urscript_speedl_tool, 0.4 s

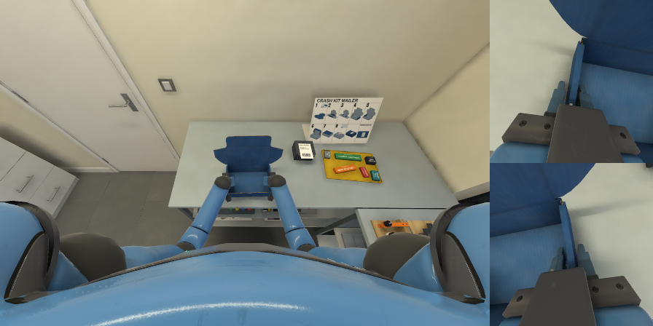R 144 870 428, -2 86 50, 100 1 2, 26. L -103 870 425, -1 86 51, 100 0 3, 26. Base. Head 0 58. Camera 907, 0 85 53, 100 0 0

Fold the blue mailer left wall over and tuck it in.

speedl(in_tool([-0.004, 0.000, -0.003, 0.00, 0.00, 0.00]), a=5) # right
rq_move(184) # right
speedl(in_tool([-0.003, 0.000, -0.006, 0.00, 0.00, 0.00]), a=5) # left
rq_move(183) # left
set_base([0.000, 0.000, 0.000])
set_head([0.00, 0.00])
